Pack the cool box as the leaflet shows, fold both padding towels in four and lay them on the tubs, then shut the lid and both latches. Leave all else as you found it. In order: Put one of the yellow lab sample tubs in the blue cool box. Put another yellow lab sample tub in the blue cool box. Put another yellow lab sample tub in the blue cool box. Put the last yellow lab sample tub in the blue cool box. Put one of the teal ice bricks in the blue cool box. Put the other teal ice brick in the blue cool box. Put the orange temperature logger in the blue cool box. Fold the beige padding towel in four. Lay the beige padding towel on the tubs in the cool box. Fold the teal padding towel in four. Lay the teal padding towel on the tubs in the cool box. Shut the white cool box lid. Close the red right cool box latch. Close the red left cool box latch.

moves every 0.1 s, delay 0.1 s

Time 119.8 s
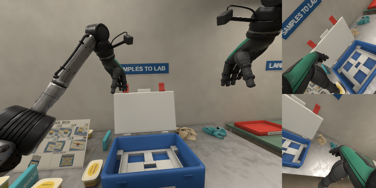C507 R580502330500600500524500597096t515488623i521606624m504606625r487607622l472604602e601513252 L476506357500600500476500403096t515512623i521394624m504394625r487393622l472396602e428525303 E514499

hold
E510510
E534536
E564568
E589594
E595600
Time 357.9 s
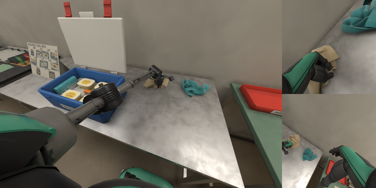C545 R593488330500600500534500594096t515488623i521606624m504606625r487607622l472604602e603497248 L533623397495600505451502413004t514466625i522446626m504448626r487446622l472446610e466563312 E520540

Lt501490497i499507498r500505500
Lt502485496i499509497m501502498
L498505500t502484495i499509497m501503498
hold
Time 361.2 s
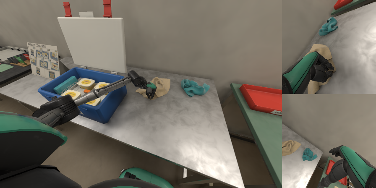C545 R593488330500600500534500594096t515488623i521606624m504606625r487607622l472604602e603497248 L512618362499600499418499442000t511461624i523449626m502447626r487453622l473451610e422572304 E520540

L503471500500499497500
L504463500499498496500
L504460500499498496500
L505461500499498497500
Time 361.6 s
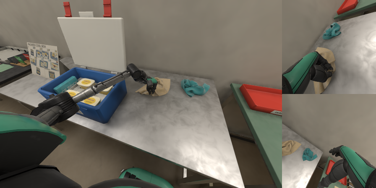C545 R593488330500600500534500594096t515488623i521606624m504606625r487607622l472604602e603497248 L514605363504600499419502441000t510461624i520448626m502447626r487453622l473451610e421569305 E520540

L505461499499498497500
L504459498500498496500
L502460498500498496500
L502461497499497496500
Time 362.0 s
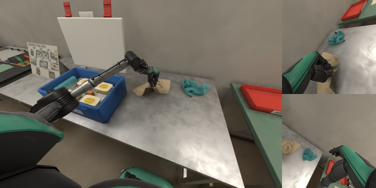C545 R593488330500600500534500594096t515488623i521606624m504606625r487607622l472604602e603497248 L516589362509600499421506439000t510461624i520448626m502447626r487453622l473451610e421565308 E520540

L503461497499497496500
L504461497499497496500
L504460497499497496500e503486507
L504459496499496495500
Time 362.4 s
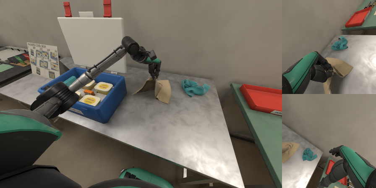C545 R593488330500600500534500594096t515488623i521606624m504606625r487607622l472604602e603497248 L517573361515599498425510435000t510461624i520448626m502447626r487453622l473451610e423561310 E520540

L503459495499496495500
L502460494499497495500
L502461493499497496500
L502462492499497496500
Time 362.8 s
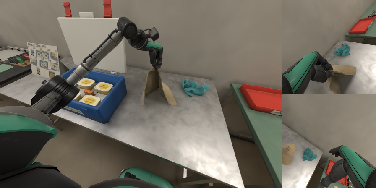C545 R593488330500600500534500594096t515488623i521606624m504606625r487607622l472604602e603498248 L519557359522598498429514431000t509461624i520448626m502447627r487453622l473451610e424556313 E520540

L503461492499496496500
L503461491499496496500
L503460490499497495500
L502461489499497495500
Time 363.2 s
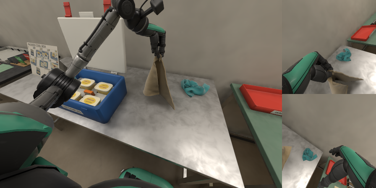C545 R593488330500600500534500594096t515488623i521606624m504606625r487607622l472604602e603498248 L520541356527596498433517427000t509461624i520448626m502447627r487453622l473451610e427551315 E520540

L501468491500497497500
L500478493500498498500
L500488496
hold
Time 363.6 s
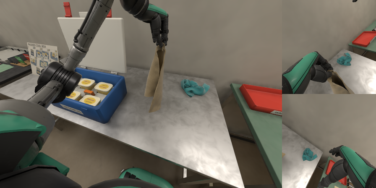C545 R593488330500600500534500594096t515488623i521606624m504606625r487607622l472604602e603498248 L521529352532595498437520425000t509461624i520448626m502447627r487453622l473451610e430546317 E520540

hold
hold
hold
hold
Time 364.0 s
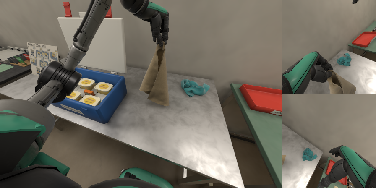C545 R593488330500600500534500594096t515488623i521606624m504606625r487607622l472604602e603498248 L521529352532595498437520425000t509461624i520448626m502447627r487453622l473451610e430546317 E520540

hold
hold
hold
hold
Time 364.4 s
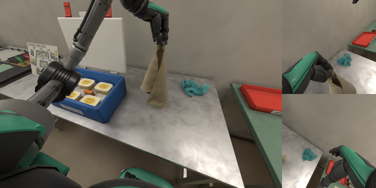C545 R593488330500600500534500594096t515488623i521606624m504606625r487607622l472604602e603498248 L521529352532595498437520425000t509461624i520448626m502447627r487453622l473451610e430546317 E520540

hold
hold
hold
hold
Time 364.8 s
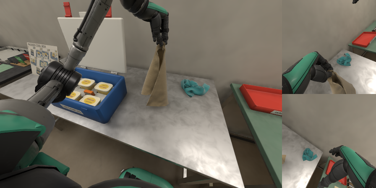C545 R593488330500600500534500594096t515488623i521606624m504606625r487607622l472604602e603498248 L521529352532595498437520425000t509461624i520448626m502447627r487453622l473451610e430546317 E520540

hold
hold
hold
hold
